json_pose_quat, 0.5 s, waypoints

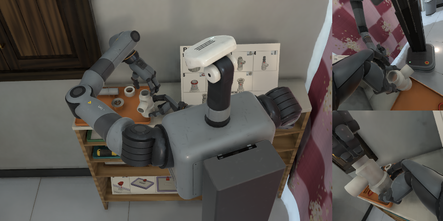R 548 72 60, 19 93 -30, 98 -19 1, 51, tips 18 12 124, 27 80 125, 6 78 125, -14 42 57. L 551 85 184, -1 2 -100, 75 67 0, 56, tips 17 -10 123, 27 -83 125, 6 -83 124, -13 -40 67. Base. Camera -551 308 1325, 63 -18 -75, -33 -94 -6
{"right": {"position": [0.548, 0.072, 0.060], "rotation": [0.373, -0.622, -0.514, -0.458], "gripper": 0.051, "thumb": [0.018, 0.012, 0.124], "index": [0.027, 0.080, 0.125], "middle": [0.006, 0.078, 0.125], "ring": [-0.014, 0.042, 0.057]}, "left": {"position": [0.551, 0.085, 0.184], "rotation": [0.009, -0.408, -0.913, -0.006], "gripper": 0.056, "thumb": [0.017, -0.010, 0.123], "index": [0.027, -0.083, 0.125], "middle": [0.006, -0.083, 0.124], "ring": [-0.013, -0.040, 0.067]}, "base": [0.000, 0.000, 0.000]}

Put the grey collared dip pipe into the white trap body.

{"right": {"position": [0.548, 0.072, 0.061], "rotation": [0.378, -0.621, -0.515, -0.454], "gripper": 0.036, "thumb": [0.021, 0.050, 0.114], "index": [0.025, 0.061, 0.122], "middle": [0.006, 0.062, 0.121], "ring": [-0.013, 0.042, 0.057]}, "left": {"position": [0.598, 0.113, 0.207], "rotation": [-0.008, -0.085, -0.996, 0.014], "gripper": 0.051, "thumb": [0.017, -0.013, 0.123], "index": [0.027, -0.081, 0.125], "middle": [0.006, -0.082, 0.124]}}
